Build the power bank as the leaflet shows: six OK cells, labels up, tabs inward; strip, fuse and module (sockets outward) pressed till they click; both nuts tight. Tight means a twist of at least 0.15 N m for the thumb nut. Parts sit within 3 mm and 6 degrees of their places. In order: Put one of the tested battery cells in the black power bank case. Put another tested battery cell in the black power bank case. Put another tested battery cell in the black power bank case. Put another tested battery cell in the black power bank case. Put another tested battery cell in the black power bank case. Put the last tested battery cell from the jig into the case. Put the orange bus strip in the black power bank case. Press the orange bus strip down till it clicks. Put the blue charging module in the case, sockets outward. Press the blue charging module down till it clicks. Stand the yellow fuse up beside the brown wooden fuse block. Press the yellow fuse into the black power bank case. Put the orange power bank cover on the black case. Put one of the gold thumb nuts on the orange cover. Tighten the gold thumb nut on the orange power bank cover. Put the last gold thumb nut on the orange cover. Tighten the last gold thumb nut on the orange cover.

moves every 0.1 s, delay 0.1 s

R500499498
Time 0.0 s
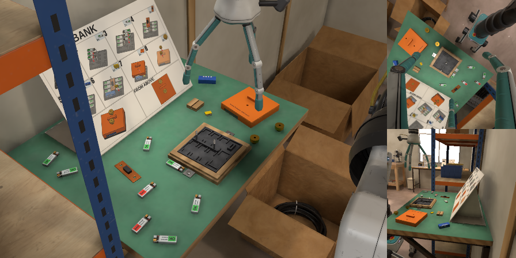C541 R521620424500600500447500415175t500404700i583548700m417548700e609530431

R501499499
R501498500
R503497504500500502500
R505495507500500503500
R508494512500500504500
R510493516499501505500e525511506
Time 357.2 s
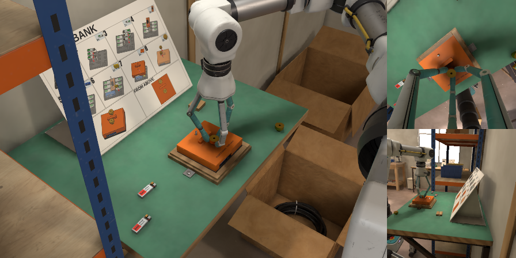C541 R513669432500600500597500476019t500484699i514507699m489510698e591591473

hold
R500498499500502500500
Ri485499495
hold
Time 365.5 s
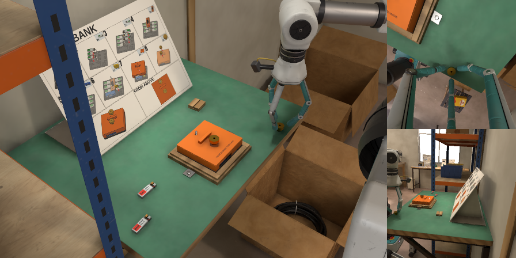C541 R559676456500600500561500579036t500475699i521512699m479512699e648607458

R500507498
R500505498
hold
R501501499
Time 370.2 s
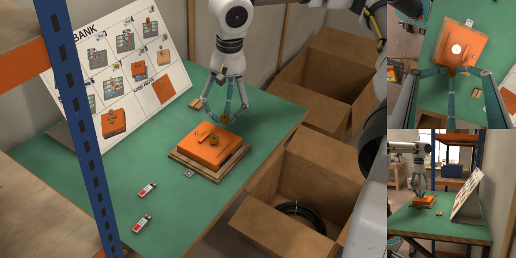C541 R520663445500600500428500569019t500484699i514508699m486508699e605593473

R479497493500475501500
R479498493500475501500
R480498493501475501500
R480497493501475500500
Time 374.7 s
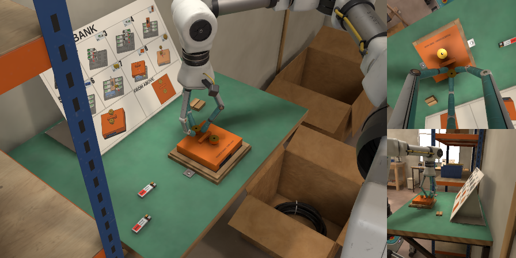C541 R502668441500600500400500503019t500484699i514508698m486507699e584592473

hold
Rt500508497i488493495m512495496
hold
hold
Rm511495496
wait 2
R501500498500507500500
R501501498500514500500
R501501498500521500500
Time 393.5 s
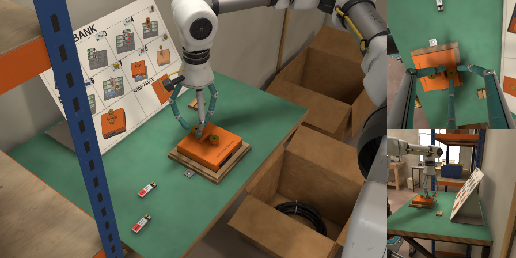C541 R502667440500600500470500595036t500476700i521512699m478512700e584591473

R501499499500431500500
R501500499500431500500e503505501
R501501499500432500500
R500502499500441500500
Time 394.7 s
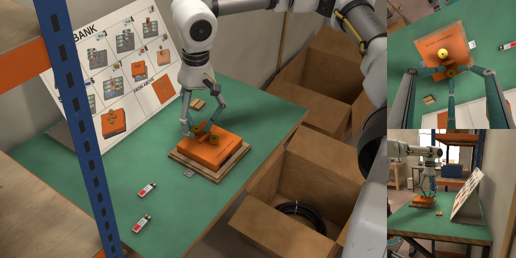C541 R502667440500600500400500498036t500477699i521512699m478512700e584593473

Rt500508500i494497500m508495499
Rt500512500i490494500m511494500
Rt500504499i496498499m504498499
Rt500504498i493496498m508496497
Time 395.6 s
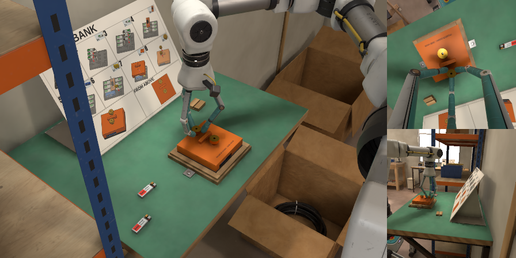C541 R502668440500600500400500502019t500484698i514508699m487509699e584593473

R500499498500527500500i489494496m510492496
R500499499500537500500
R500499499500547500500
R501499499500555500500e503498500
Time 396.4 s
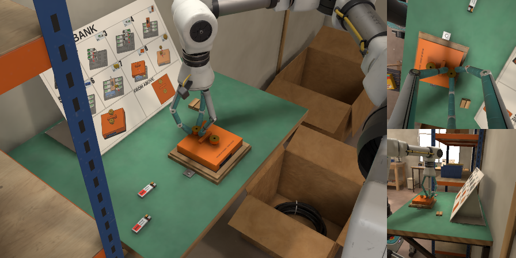C541 R502668440500600500442500582019t500484698i514508698m486508699e585592473

R500499498501560500500
R500499498501560500500
R500499498500560500500
R500499498500560500500
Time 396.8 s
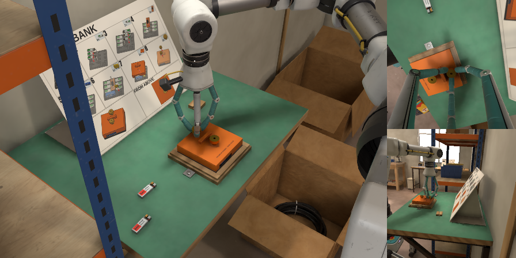C541 R502668440500600500504500600019t500484698i514508698m486508699e584591473

R501499498500560500500m510490496e503498500
R501499499500560500500
R500499499501560500500
R500499499501561500500
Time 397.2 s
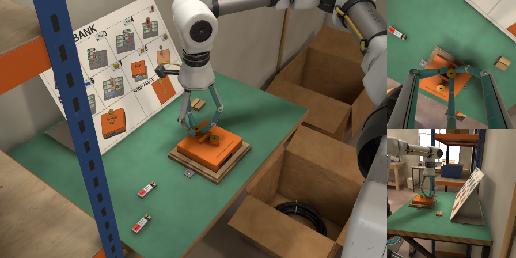C541 R502668440500600500564500577019t500484698i514508698m486508699e585590473

R500499498501561500500e502497500
R500499498500561500500
R500499498500560500500
R500499499500560500500
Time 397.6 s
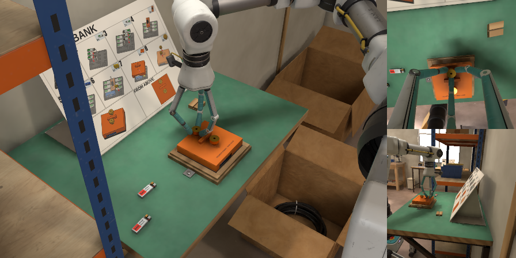C541 R502668440500600500598500522019t500484698i514508698m486508699e585589473

R499499499500560500500i490493496e502497500
R500499499500560500500
R500499499500560500500
R500499498500560500500
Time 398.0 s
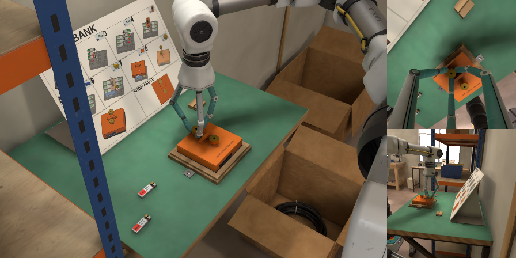C541 R502668440500600500594500466019t500484698i514508698m486508699e585588473

R500499498500560500500e501497500
R500499498501560500500
R500499498501560500500
R500498498500560500500
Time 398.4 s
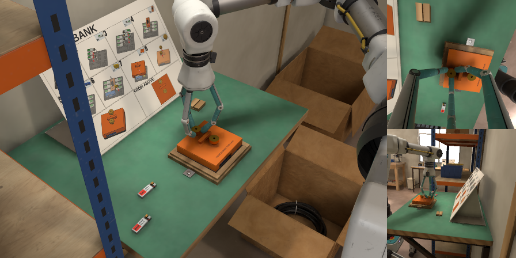C541 R502668440500600500547500412019t500484699i514507698m486508699e585587472

R500498499500560500500e503497500
R501499499500561500500
R501499499500561500500
R501499499500560500500
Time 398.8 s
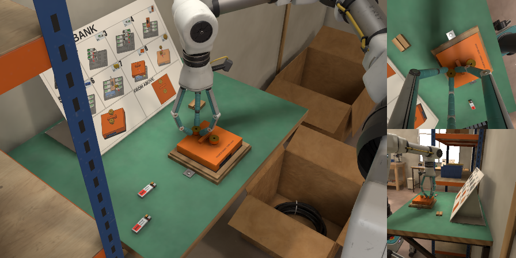C541 R502668440500600500484500401019t500484699i514507698m486508699e585586472

R500499499500559500500e501496499
R500499499500551500500i491493496m509490495
R500499499500541500500
R501499499500526500500
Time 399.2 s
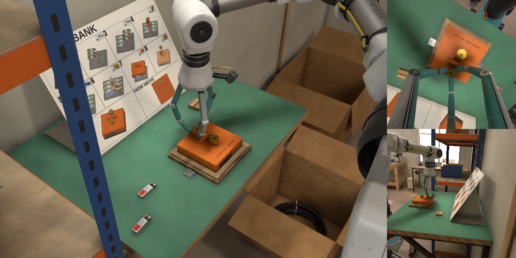C541 R502668440500600500430500428019t500484699i514507698m486507698e584585472

hold
hold
hold
hold
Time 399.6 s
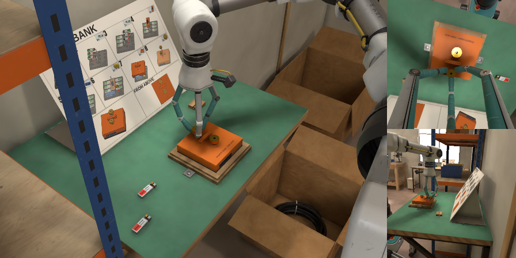C541 R502668440500600500419500441019t500484699i514507698m486507698e585584472

hold
Rt500504498i495497498m505495498
Rt500499500i500499500m501500500
Ri501500500m499500500
Rt500498500i501501500m499500500
Rt500498500i502501500m498500500
Rt500497500i502501500m498501500
Rt500497500i503501500m497501500
Ri503502500m497502500
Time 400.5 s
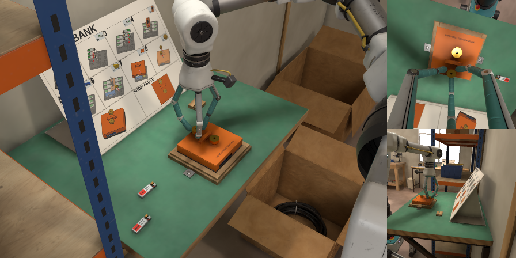C541 R502668440500600500419500441026t500480698i517509699m483509699e585584472

Rt500498500
Rt500498501i502502501m498502501
R500497499500495500500t500498501
R500495499500485500500
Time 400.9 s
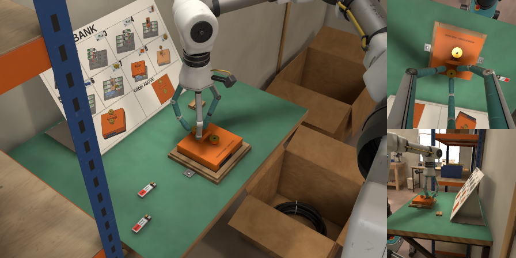C541 R502668441500600500419500441034t500477699i520511699m480512699e585584472

R500495498500469500500i501501500
R500495498500453500500
R501496498500441500500e503503501
R500497499500435500500e502503501
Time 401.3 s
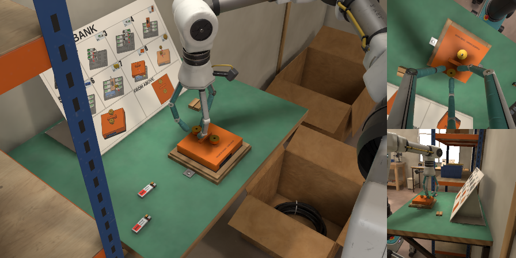C541 R502667440500600500444500417035t500476699i520512699m479512700e585585472

R500497499500432500500
R500498498500431500500
R500499498500430500500
R501499498501430500500e502504501
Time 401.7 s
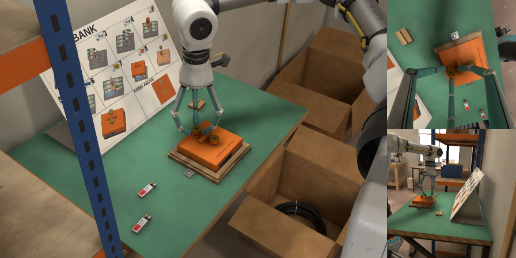C541 R502667440500600499514499401035t500476699i521512699m479512700e585586472

R500499499501430500500
R500499499500431501500
R500499498500431500500
R500499499500431500500e502505501
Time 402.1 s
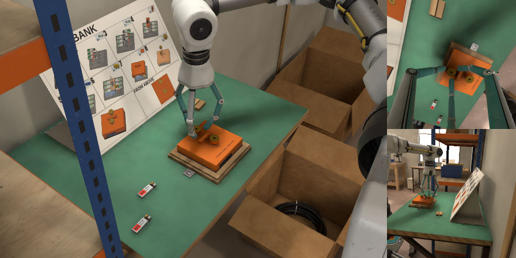C541 R502667440500600500578500437035t500476699i521512699m479512700e584587472

R500499499500430500500
R500499499500430500500
R500499499500430500500e502504501
R501500499500430500500
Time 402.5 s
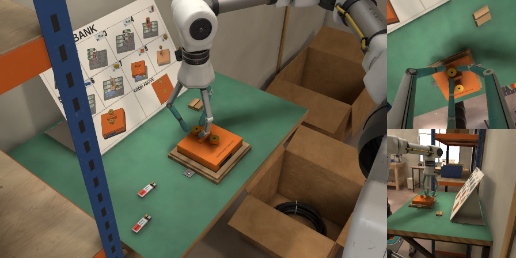C541 R502667440500600500600500498035t500476699i521512699m479512700e584589473

R501499498500430500500
R501499498500430500500
R500499498500430500500e502504501
R500498499500431501500
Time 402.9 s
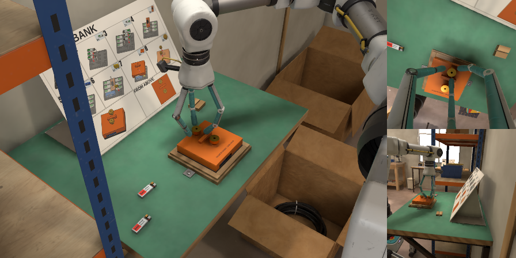C541 R502667440500600500567500574035t500476699i521512699m479512700e584590473

R500499498500431500500
R500498498500431500500e503503501
R500499498500430500500
R500499498500430500500
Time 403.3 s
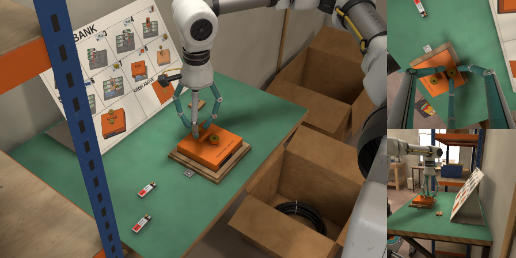C541 R502667440500600500498500600035t500476699i521512699m479512700e585591473

R500499498500430500500e503503501
R501499499500430500500
R500499499500430500500
R501499499500430500500
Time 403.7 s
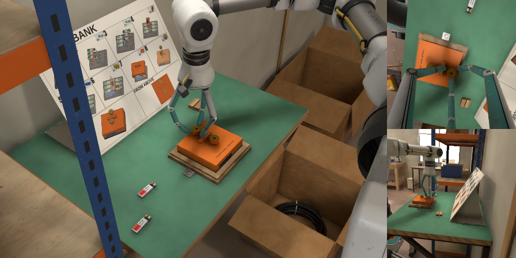C541 R502667440500600500437500578035t500476699i521512699m479512700e585591473

R500501499500436500500e502505501
R500502499500446500500
R500502499500461500500
R500502499
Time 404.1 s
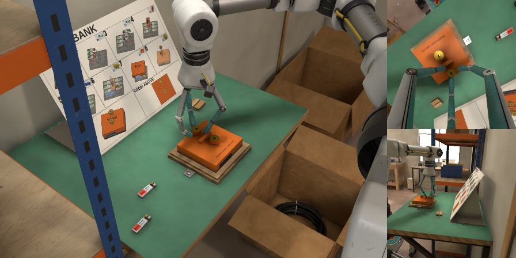C541 R502667440500600500401500512035t500476699i521512699m479512700e585593473

hold
Rt500498501
R500502499501499500500
hold
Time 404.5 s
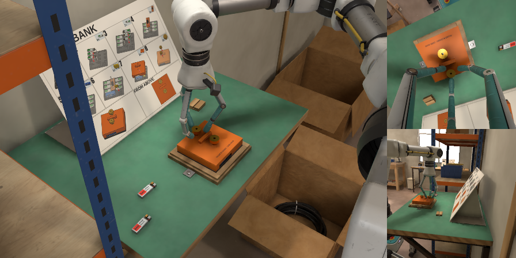C541 R502667440500600499400500498035t500477699i521512699m479512700e584593473

hold
Rt500504501i496497501m505497500
Rt500510501i491494501m510494500
R500502500t500511500i490494500m510494500
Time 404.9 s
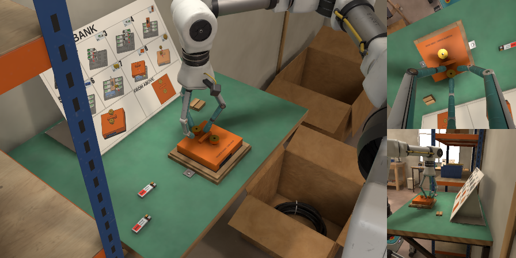C541 R503667440501600500400501498030t500478700i518511700m482510700e584593473

Rt500504498i496497498m505497498
Rt500504496i492496495m509495495
Rt500508496i488494494m512493494
R500499498500504500500
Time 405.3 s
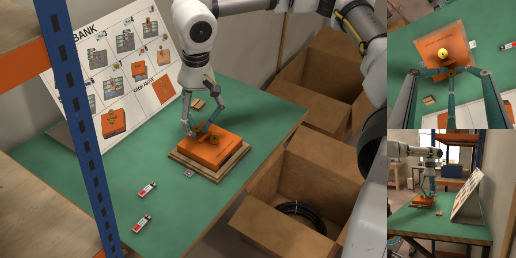C541 R502668440500600500400500498020t500483698i514507699m486508699e584593473

R500498498500510500500i489496496
R500499498500518500500
R500499499500524500500
R501499499500532500500m511492496e503498500
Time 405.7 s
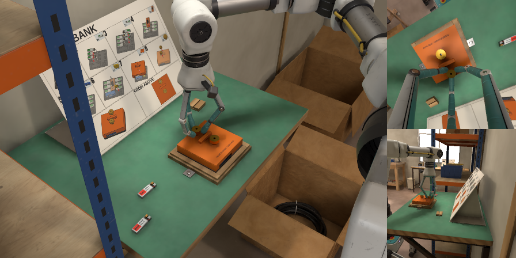C541 R502668440500600500400500510019t500484698i514507698m486508699e584593473

R501498499500542500500
R501498499500551500500
R501498499500557500500
R501498499500559500500e503498500
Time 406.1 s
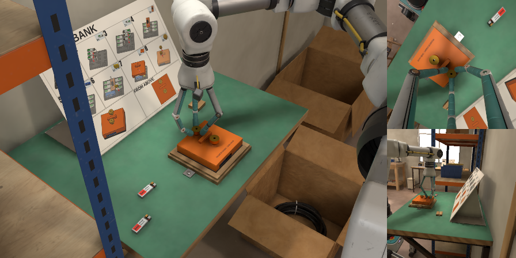C541 R502668440500600500415500552019t500484698i514507698m486509699e584593473

R501498498501560500500
R501498498501560500500
R501499498500560500500
R501498499500560500500e503497500
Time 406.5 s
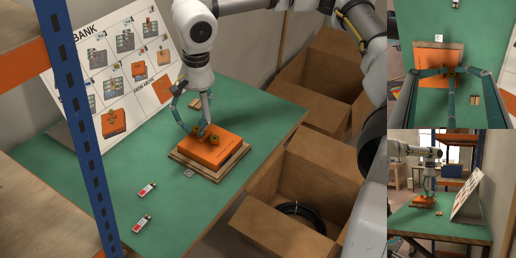C541 R502668440500600500464500593019t500484698i514507698m486509699e584592473

R501498499500560500500t500507498m510491495
R501498498500560500500
R500499498500560500500
R500499498500561500500
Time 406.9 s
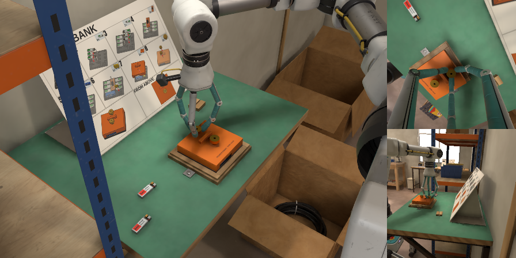C541 R502668440500600500528500596019t500484698i514507698m486508699e585591473

R500499498501561500500e501498500
R500499498501560500500
R500499498501560500500i488497497
R500499498500560500500e502498500
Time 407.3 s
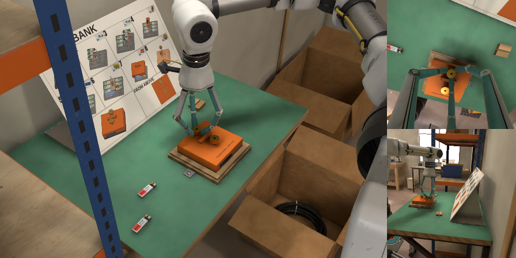C541 R502669440500600500581500559019t500484698i514507698m486508698e585591473

R500499499500560500500
R501498499500560500500
R501498498500560500500e503497500
R500498498500560500500
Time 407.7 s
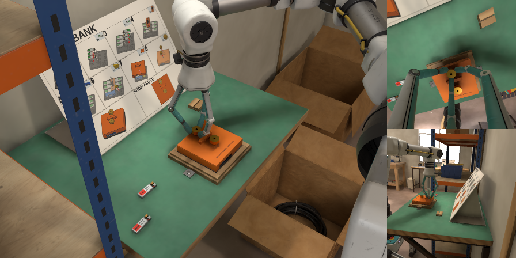C541 R502669440500600500600500498019t500484698i513508699m486508698e585590473

R500498498500560500500
R500498498500560500500
R500498499500561500500e500495499
R500498499500561500500i489495496m511491496
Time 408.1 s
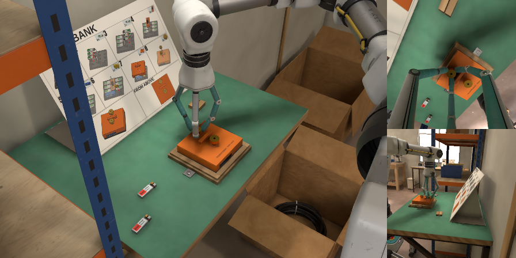C541 R502669440500600500578500438019t500484698i514508699m486508698e585589473

R499498499501560500500
R500499498500560500500
R500499498500560500500
R500498498500560500500e501497500
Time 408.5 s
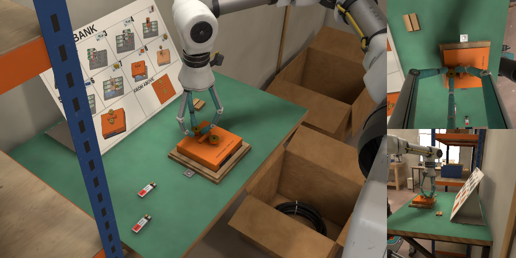C541 R502669440500600500524500403019t500484698i514507699m486508699e585587472

R500498498500560500500
R500498499500560500500
R500498499500561500500
R500498499500556500500
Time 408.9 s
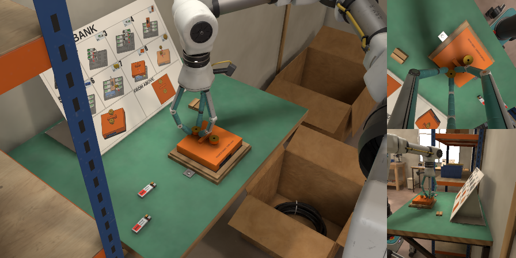C541 R502668440500600500461500408019t500484698i514507698m486508699e585586472

R500498499500547500500
R500498499500533500500
R500498499500520500500
hold
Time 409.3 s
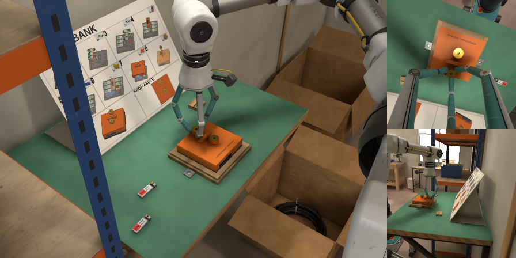C541 R502669440500600500424500435019t500484698i514507698m486508699e585586472

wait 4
Rt500503499i494498498m506496498
Rt500501500i500500501m500500501
Rt500499500i501500500m499500500
Rt500498500i501501500m499501500
Rt500498500i501501499m498501499
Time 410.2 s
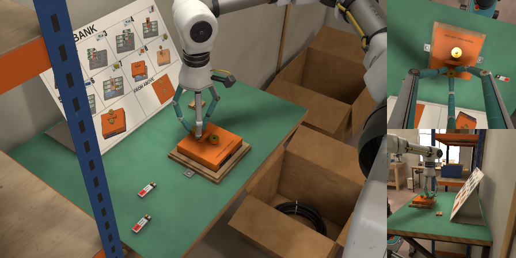C541 R502668440500600500419500442023t500482698i515508699m484509699e585586472

Rt500498500i502501500
Rt500499500i501501500m498501500
Rt500499500i502502500m498501500
R500498499500494500500t500498500i502502500
R500496499500484500500t500498501m498501501
R500495498500468500500t500498501i501501501
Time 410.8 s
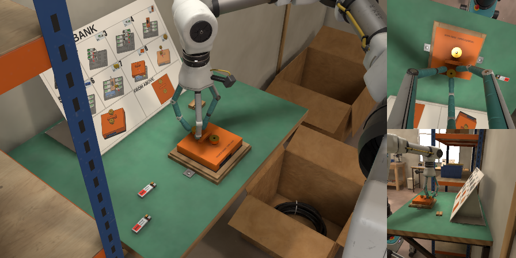C541 R502668440500600500419500441029t500479698i518510699m482510699e585586472

R500494498501453500500
R500495498501440500500
R501497499501434500500
R501498499500431500500i501500500e502499501
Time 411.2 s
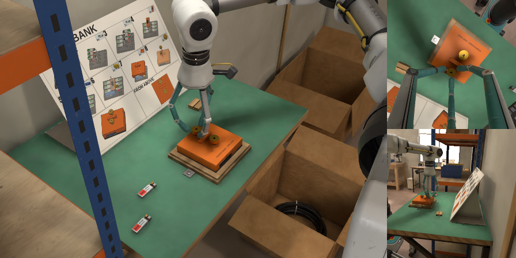C541 R502667440500600500451500413032t500478699i519511700m480511700e584587472

R501499499500430500500
R500499498500430500500
R500499498500429500500e502503501
R500499498500429500500
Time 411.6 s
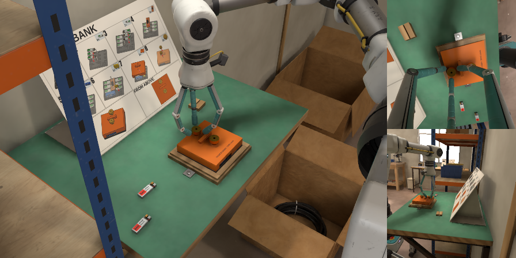C541 R502667440500600500524500403033t500478699i520511700m480511700e585587472

R500499499500429500500
R500498499500430500500e502504501
R501499499500430500500
R501499499500430500500
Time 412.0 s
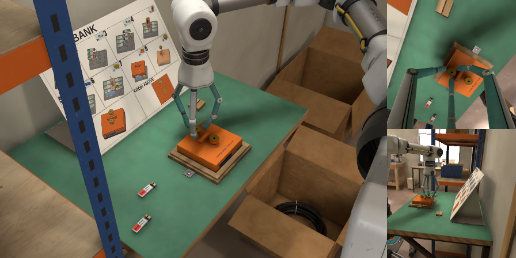C541 R502667440500600500585500447033t500478699i520511700m480511700e584588472

R501499498500429500500
R500499498500429500500e502504501
R500499498500429500500
R500499498500430501500
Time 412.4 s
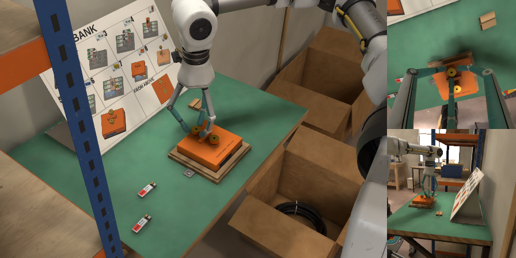C541 R502667440501600500598499521033t500478699i520511700m480511700e584590473

R501499499500430501500e504505501
R501499499500430500500
R501499499500429500500
R500499498500429500500e503503501
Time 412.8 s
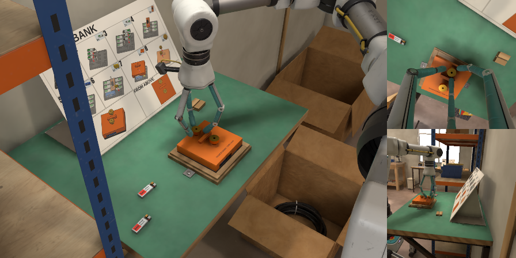C541 R502667440500600500564500577033t500478699i520511700m480511700e585590473

R500498499500429500500
R500498499500430500500
R500498499500430500500
R500498499500430500500e503503501
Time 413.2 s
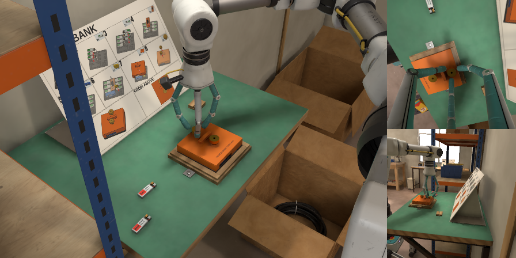C541 R502667440500600500493500600033t500478699i520511700m480511700e585591473

R500498499500429500500
R500499498500429500500
R500500498500429500500
R500501499500435500500e503504501
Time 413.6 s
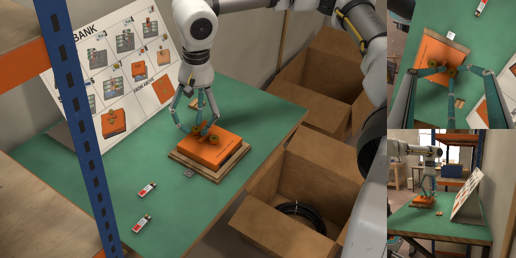C541 R502667440500600500420500560033t500478699i520511700m480511700e585592473

R501503499500445500500
R501503499500461500500
R501502499500477500500
hold
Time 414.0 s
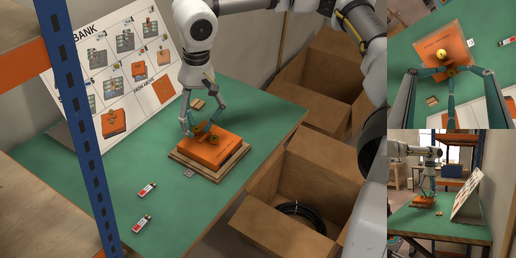C541 R502668440500600500400500501032t500478699i520511700m480511700e585593473

hold
Rt500498501
hold
hold
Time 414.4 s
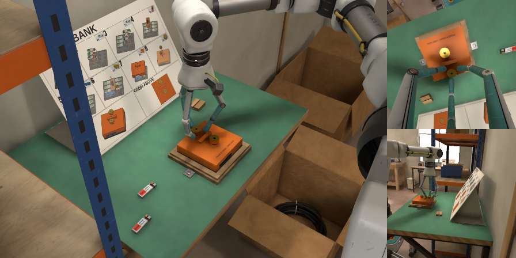C541 R502668441500600499400500491033t500478700i520511700m480511700e585594473

Rt500505500i494497500m506497500
Rt500511500i490494500m510495500
Rt500506498i494497498m506497498
Rt500509497i489494496m511494496
Rt500512495i484491493m515491493
Rm515491494
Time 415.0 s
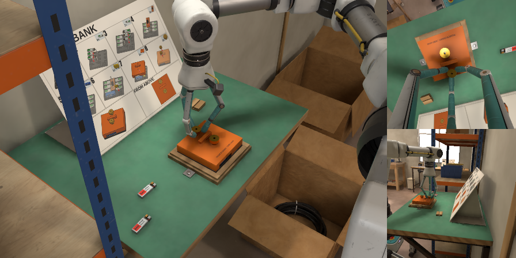C541 R503668441500600499400500491020t500484699i515508699m486508699e585594473

R500499498501504500500
R500499498501510500500m515491494
R500499498500517500500t500512496i484491494
R499499498500522500500i483492494m516491494
